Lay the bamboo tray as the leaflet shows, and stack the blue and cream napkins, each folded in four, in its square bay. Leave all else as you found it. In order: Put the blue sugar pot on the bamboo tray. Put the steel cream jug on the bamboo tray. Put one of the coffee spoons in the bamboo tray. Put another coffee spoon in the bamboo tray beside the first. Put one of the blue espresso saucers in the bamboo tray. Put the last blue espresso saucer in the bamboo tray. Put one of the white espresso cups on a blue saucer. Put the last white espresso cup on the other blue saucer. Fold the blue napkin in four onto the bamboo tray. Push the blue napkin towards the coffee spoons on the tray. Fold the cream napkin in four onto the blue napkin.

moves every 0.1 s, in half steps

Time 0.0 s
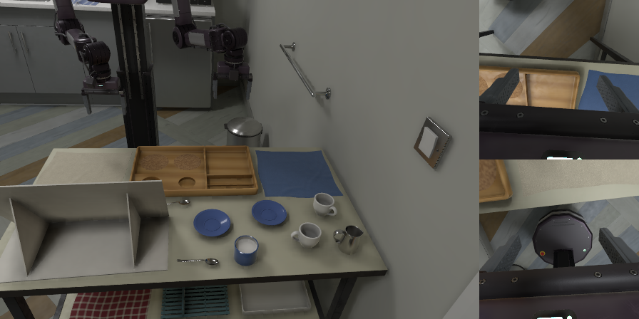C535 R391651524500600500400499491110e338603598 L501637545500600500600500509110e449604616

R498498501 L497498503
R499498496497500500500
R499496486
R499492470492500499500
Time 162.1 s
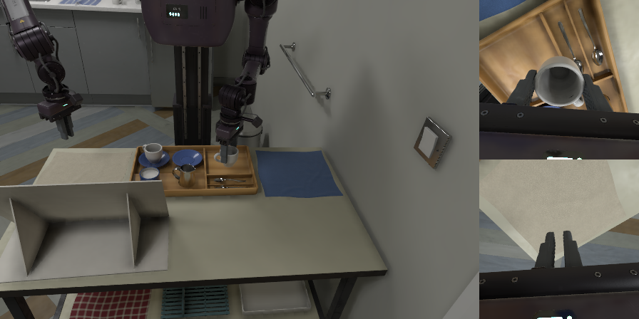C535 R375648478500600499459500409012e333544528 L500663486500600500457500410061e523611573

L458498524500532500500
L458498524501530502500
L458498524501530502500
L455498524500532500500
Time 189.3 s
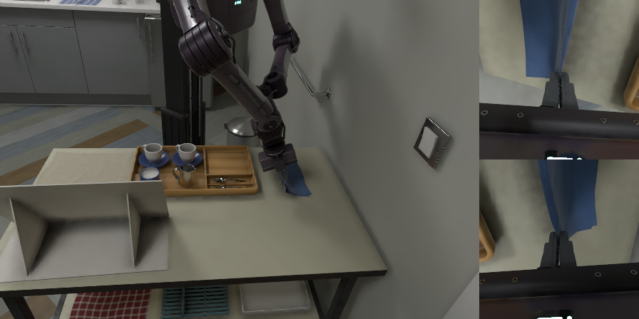C535 R549676470537593504592463508002e485556431 L544675524537593504408538492002e552599600

R479518499500500490500e470520498 L480518504501500492500
R480516501501500492500e472520500 L480516501499500493500
R483514501501500492500e476518502 L483516501499500493500
R486516501499500493500e481516502 L483516501501500494500
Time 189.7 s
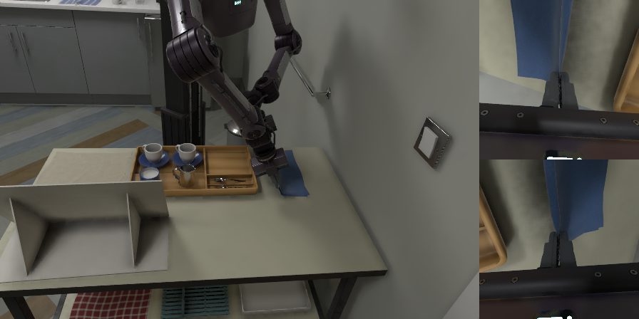C535 R545680470543590504590457508002e479559431 L540679524543590504410543492002e553598595

R487514500499500493500e484514503 L486514499501500494500
R487512500501500494500 L488512502501500494500
R488508502502500496500 L490508500499500496500
R493506503500500497500 L493508501
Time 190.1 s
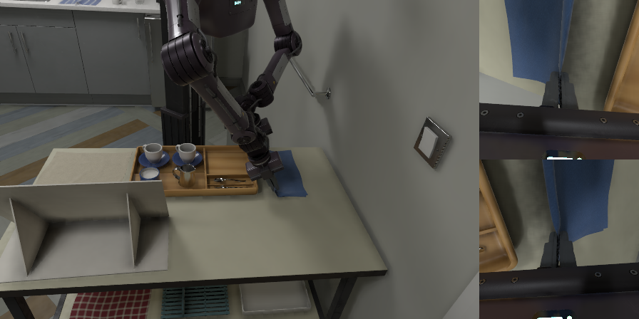C535 R543682470546589505588454508002e476562431 L538682523546589504412546492002e553599591

R494504502 L496504501500500497500
R497502503499500498500 L497502503
hold
L500500503
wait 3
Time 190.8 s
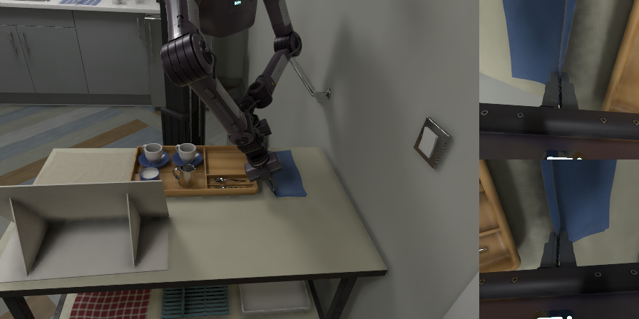C535 R542683470547588504588453508002e476562431 L537682523547588504412547492002e553599589

hold
L501500504
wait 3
R498500501500500500522 L498498501500500500522
hold
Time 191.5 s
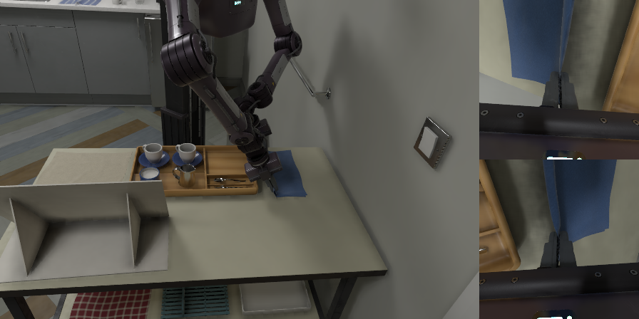C535 R542683470547588504588453508002e476562431 L537682523547588504412547492002e553599589

R500498503
hold
hold
L500500503
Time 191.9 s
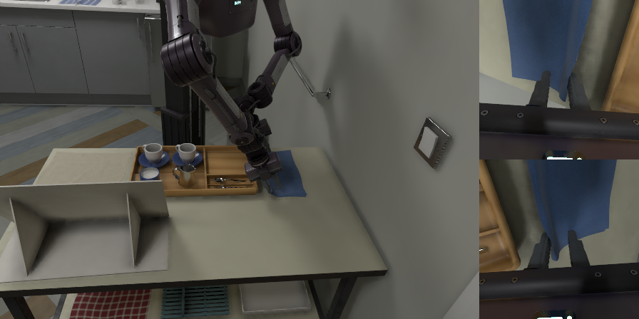C535 R542683470547588504588453508024e476562431 L537683523547588504412547492024e553599589

hold
hold
R496494501 L497494503
R491490502e482500497 L493488501
R484482500e469498494 L486482501
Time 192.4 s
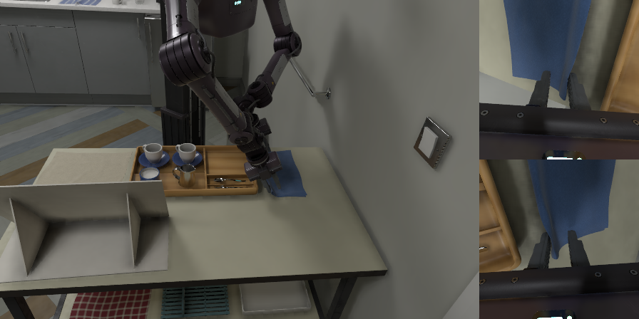C535 R541682469547588504588453508024e474562431 L537681523547588504412547492024e552599590

R477474500 L480476501
R478470502500504500500 L480472501498498501500
R483470504501508502500 L486472499498494501500
R492474506503514503500 L499476496497486503500
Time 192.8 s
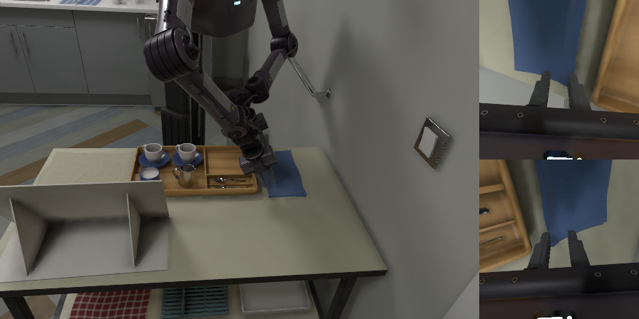C535 R537676470546589504588454505024e467559429 L533676523546589505412547490024e549601592

R499480511504520505500 L509478492494480505500
R501482514505524506500 L518482493494476505500
R503480516506526508500 L518482493493474503500
R500480516506526508500 L516482495491474505500
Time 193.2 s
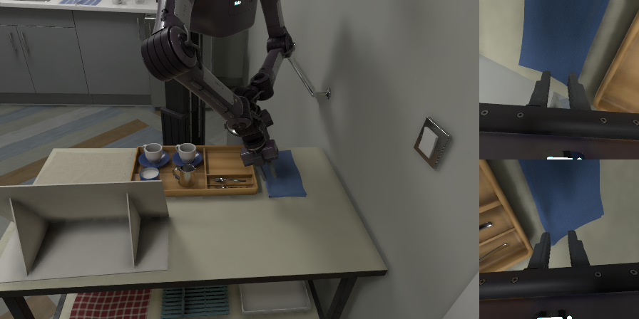C535 R537672472542591499590458487024e467559429 L536671521542590509414542472024e545602595

R500482516505526506500 L519482495492474506500
R501482517505526506500 L521482494492474506500
R501484517506526508500 L519484492492474506500
R500488516506526508500 L518488491494474505500
